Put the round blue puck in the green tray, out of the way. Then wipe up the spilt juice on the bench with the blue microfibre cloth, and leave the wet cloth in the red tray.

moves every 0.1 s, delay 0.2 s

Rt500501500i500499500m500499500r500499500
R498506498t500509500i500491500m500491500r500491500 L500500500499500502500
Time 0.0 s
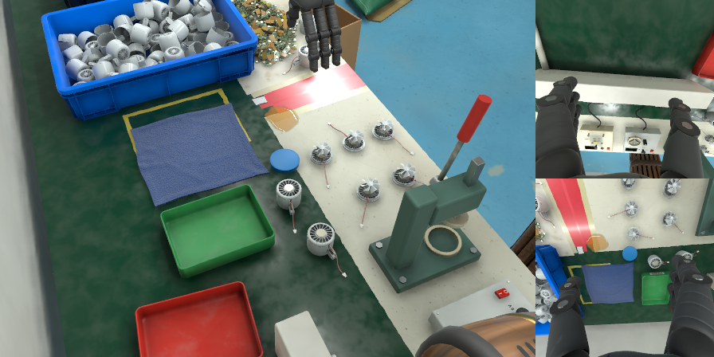C549 R523640459500600500539500408126t500425645i523574647m500574647r477574647e585590517 L523660273500600500461500592126t500576645i523426647m500426647r477426647e602609306

R495515495t500512500i500488500m500488500r500488500 L501500500498500506500
R491525492t500511500i500489500m500489500r500489500 L501500501496500510500
R488534490t500509499i500491499m500491499r500491499 L502500501495500512500
R486540487t500506499i500496499m500496499r500496499 L502500501494500514500
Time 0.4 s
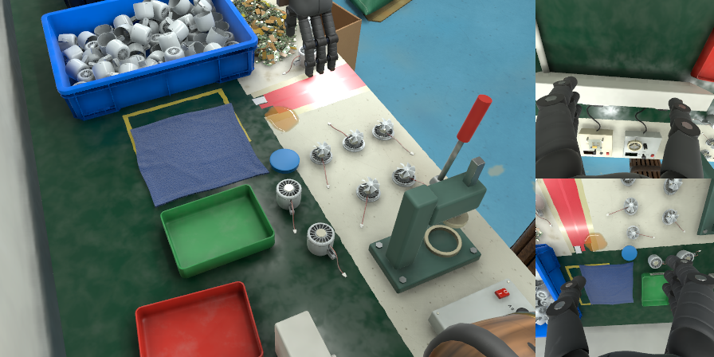C549 R521643458500600500539500408116t500432646i523566647m500566647r477566647e586598513 L523660273496600499461500592126t500576645i523426647m500426647r477426647e604612307

R485542486t500503500i500501500m500501500r500501500 L502500500493500515500
R487538487t500503501i500497500m500497500r500497500 L502501501494500514500
R490529491t500498500i500499500m500499500r500499500 L502501501496500511500
R494518495t500502500i500498500m500498500r500498500 L501500500497500507500
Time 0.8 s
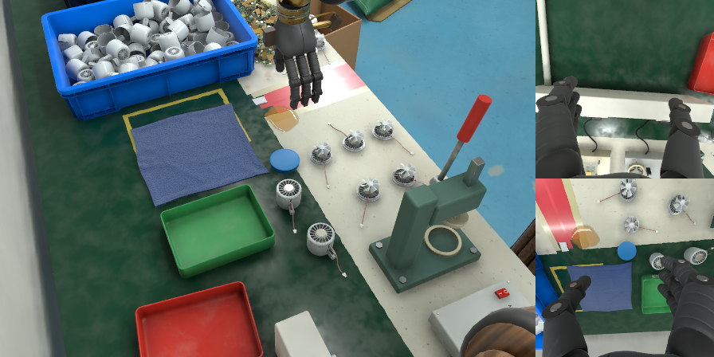C549 R515662452501600500539499408102t500440645i523559647m500559647r477559647e587620495 L524660273473595488461500592126t500576645i523426647m500426647r477426647e615624311

R497508498t500514501i500493501m500493501r500493501 L500499500
Rt500503500i500498500m500498500r500498500 L500499501500500501500
Rt500508500i500495500m500495500r500495500
Rt500495499i500503500m500503500r500503500
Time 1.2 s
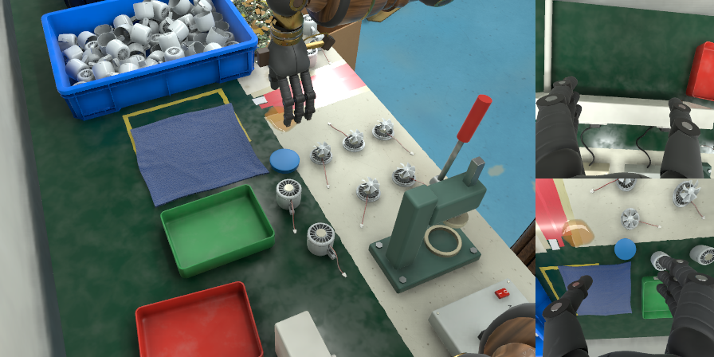C549 R512669449500600500539500408092t500445646i523555647m500555647r477555647e588626486 L524660273464592485461500592126t500576645i523426647m500426647r477426647e621629314

R501500500i500503500m500503500r500503500
R501502500
R500505500e500505500 L500499500e499504499
R500508500e499509501 Le498508499
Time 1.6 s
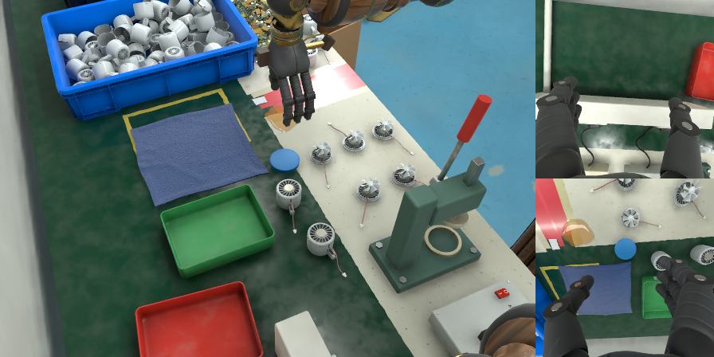C549 R512669449500600500539500408094t500443646i523556647m500556647r477556647e588626486 L524660273464592485461500592126t500576645i523426647m500426647r477426647e621629314

R500510500e500511501 L500499500e497510499
R500512500e500512501 Le496510499
R501514500e500515500 Le496512498
R501516500e500517500 Le495514498
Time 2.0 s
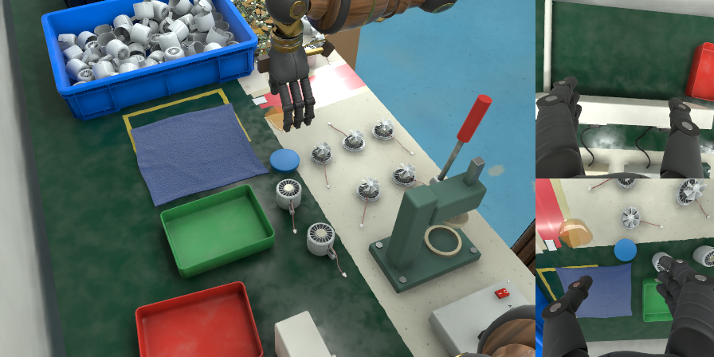C549 R512673449500600500539500408096t500442645i523556647m500556647r477556647e588629486 L524659273464592485461500592126t500576645i523426647m500426647r477426647e620632313

R500518500e500518500 Le495514498
R500519501e500519500 Le494514498
R500520500e500520500 Le494514497
R500520500e500520500 Le494514497
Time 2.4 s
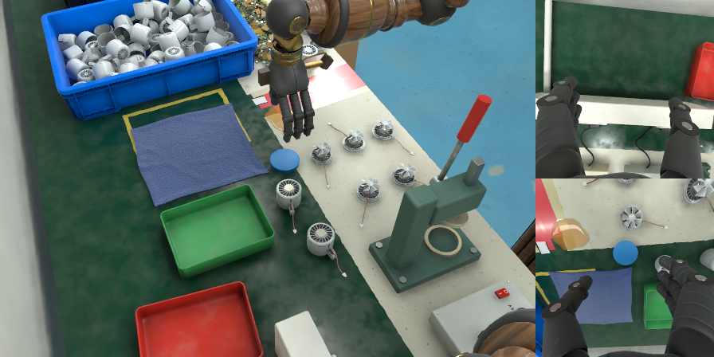C549 R512680449500600500539500408096t500442645i523556647m500556647r477556647e588637486 L524660273464592485461500592126t500576645i523426647m500426647r477426647e618638313

R500520500e500520500 Le493514497
R501520500e500520500 Le493514497
R501520500e500520500 Le493514497
R500519500e500520500 Le493513497
